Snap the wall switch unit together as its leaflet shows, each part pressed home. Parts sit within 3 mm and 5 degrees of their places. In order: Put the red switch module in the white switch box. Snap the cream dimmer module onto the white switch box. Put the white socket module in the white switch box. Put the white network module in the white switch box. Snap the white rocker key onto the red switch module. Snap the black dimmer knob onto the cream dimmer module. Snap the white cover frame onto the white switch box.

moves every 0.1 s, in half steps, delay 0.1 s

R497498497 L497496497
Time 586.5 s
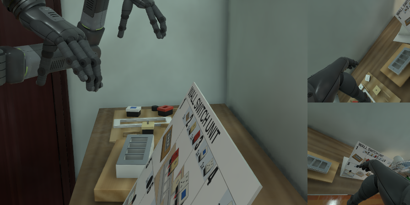C515 R462538429498600501595502467096t515488623i521606624m504606625r487607622l472604602e420516368 L493526532496600498406497535096t515512623i521394624m504394625r487393622l472396602e444542575

B501499505
B503498517
L497498500 B506496534
B508495548
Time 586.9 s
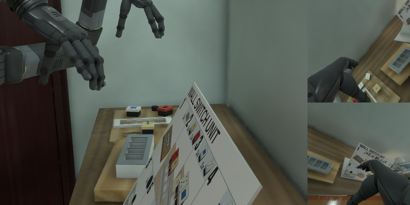C515 R463537431498600501596503471096t515488623i521606624m504606625r487607622l472604602e422516369 L491526535496600498405497531096t515512623i521394624m504394625r487393622l472396602e443542576

B510493558
R497498500 B511493566
B511493567
B511493563
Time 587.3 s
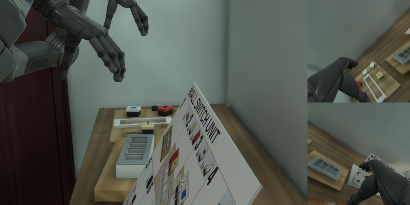C515 R471538447497600501599503489096t515488623i521606624m504606625r487607622l472604602e441516377 L479526555496600497401497513096t515512623i521394624m504394625r487393622l472396602e425542585

B510493556
B507495544
B505497530
B502498513
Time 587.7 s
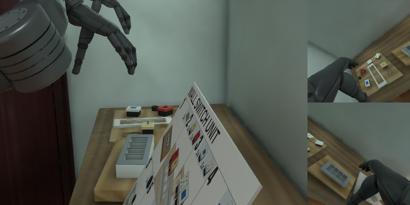C515 R476538461497600500600503505096t515488623i521606624m504606625r487607622l472604602e458516389 L467526569497600496400497498096t515512623i521394624m504394625r487393622l472396602e406542591

hold
hold
hold
hold
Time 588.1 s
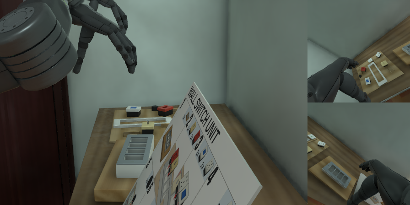C515 R476537462497600500600503506096t515488623i521606624m504606625r487607622l472604602e460516391 L465526570497600496400497496096t515512623i521394624m504394625r487393622l472396602e404542591

hold
Lr500501500
Li501500500m501500500r500518501l500505503
Li502500500r501547490l503533506
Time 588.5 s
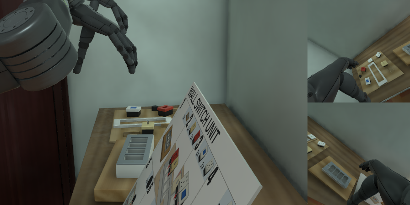C515 R476538462497600500600503506096t515488623i521606624m504606625r487607622l472604602e460516391 L465526570497600496400497496096t515512623i521394624m504394625r487394622l472396602e404542591

Li502500500m502500500r502562461l507560489
Lr502544450l507557460
Lr501517458l502529455
Ll501505473
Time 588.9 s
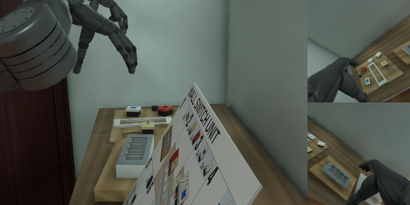C515 R476538462497600500600503506096t515488623i521606624m504606625r487607622l472604602e460516390 L465526570497600496400497496096t515512623i523394624m506394625r489459579l478462580e404542591

Lr501500493l501499492
R497496494 L499498499t500498501i500505501m500502500l501500495
R497490476e489482476 L513514504500492500500t500493501i500511501m500508500e482500505
R499482453e475464447 L530536511500482500500t500489501i501514501m500512500r500500499e469498510
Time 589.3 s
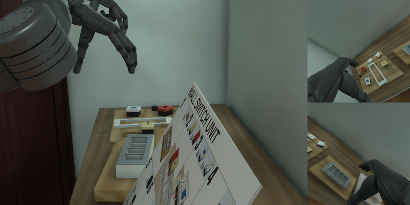C515 R476537462497600500600503506096t515488623i521606624m504606625r487607622l472604602e460516390 L466527570497600496400497496096t515511623i523398625m506395625r490460567l479461561e404542591

R499474426e458450419 L549558517500474500500t500487501i501512500m500512500e467502510
R501470406e444450404 L562574524500468500500t500488500i500510500m500512500e482512505
R502462397e430450396 L568578526501466499500t500490500i500504500m500510500e497516500
R500464392e430470402 L567580531501464499500t500495500i500503500m500505500
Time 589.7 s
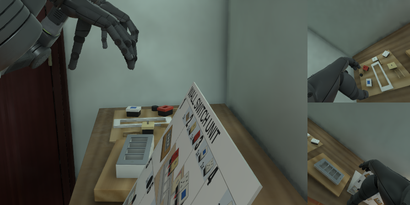C515 R476532446498600500600502506096t515488623i521606624m504606625r487607622l472604602e452507374 L477540574497600495403496477068t515496624i524414626m506411625r490460566l479461560e399542593

R499464394e440494414 L568580532501464499500t500497500m500501500
R501466398e452512424 L569582531501464499500t500489500i500506500m500504500r500500498l500499498
R501470412 L571582529501464499500t500498500i500501500m500501500r499500500l500499500
R499474432 L567580528501464499500t500501500m500501500r500500501
